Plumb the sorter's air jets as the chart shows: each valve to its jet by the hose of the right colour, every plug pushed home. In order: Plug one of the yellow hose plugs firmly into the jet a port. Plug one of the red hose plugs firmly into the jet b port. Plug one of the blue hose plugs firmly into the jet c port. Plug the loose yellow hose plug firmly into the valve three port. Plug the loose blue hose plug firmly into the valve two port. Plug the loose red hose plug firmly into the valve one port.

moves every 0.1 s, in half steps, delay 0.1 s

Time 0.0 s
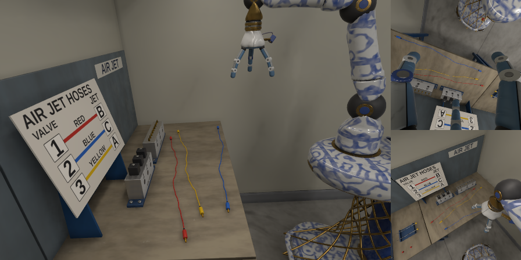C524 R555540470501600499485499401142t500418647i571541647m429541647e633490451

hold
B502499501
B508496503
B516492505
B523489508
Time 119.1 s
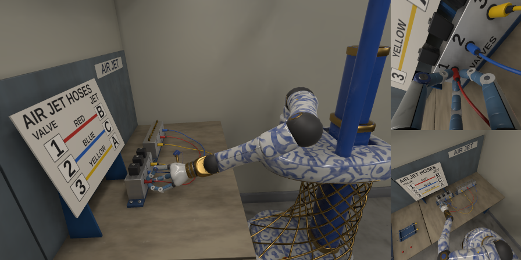C524 R453628421404526501526596500016t500484645i514510646m488509645e574567389

R504500499t500495502i505501501m494502501
R507500500t500498501
R508498501
R508496501i501500500
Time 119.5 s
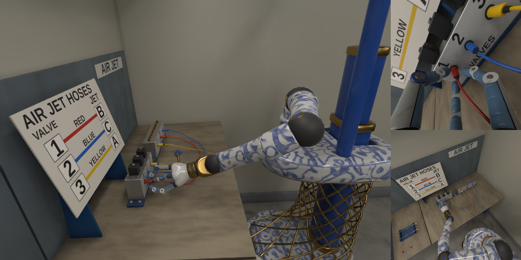C524 R454628421404526501526596500027t500479647i518511647m482511646e575567388

R507496500m499500500
R503498500
hold
hold
R507492500t500497500i503501500m497502500
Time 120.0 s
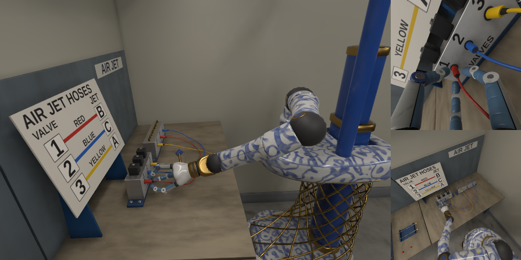C524 R455628421404526501526596500028t500478647i519511647m481511646e575566388

R516482501t500494500i505503500m495503500
R527468500t500494500
R538454501e530452497
R551440501e546438498
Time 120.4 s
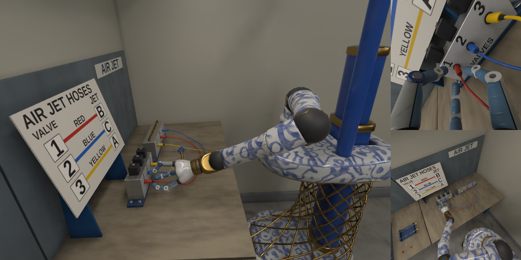C524 R459623421404526501526596500038t500473647i523514647m477513646e580559387

R558430501i501500500e556434501
R561426501e562428506
R560426500e568428511
R556432501e565436516
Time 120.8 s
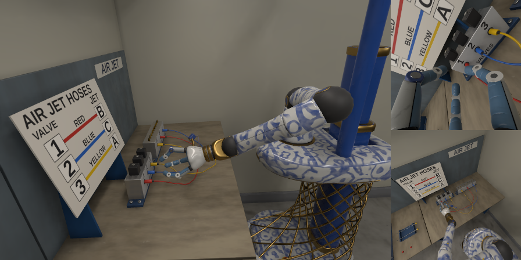C524 R472607421404526501526596500040t500472647i524514647m476514646e594543388

R548440501e559444518
R534456502e544462515
R520474500e529480508
R509488498e515492504
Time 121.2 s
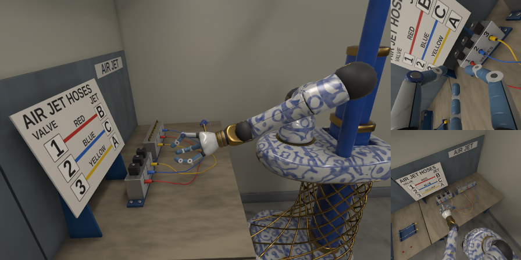C524 R481597421404527501527596500040t500472647i524514647m476514646e603535391

R503496500e506500501
Re500502500
hold
hold
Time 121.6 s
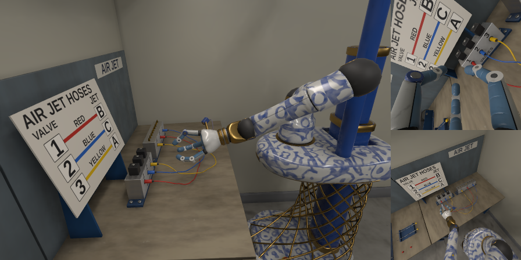C524 R482595421404526501526596500040t500472647i524514647m476514646e604534392

hold
hold
hold
hold
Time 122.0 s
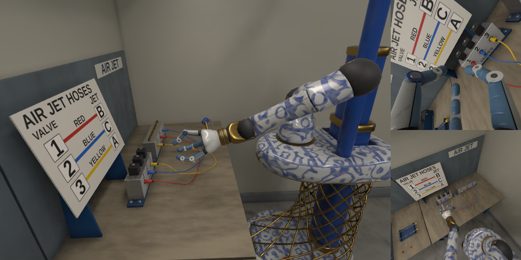C524 R482595421404526501526596500040t500472647i524514647m476514646e604534392

hold
hold
hold
hold
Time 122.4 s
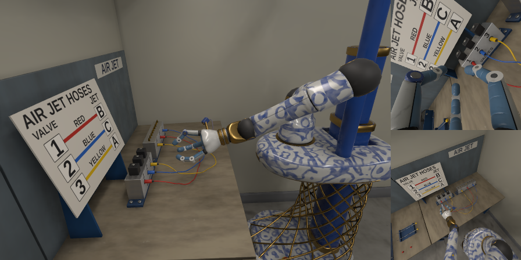C524 R482595421404526501526596500040t500472647i524514647m476514646e604534392

done
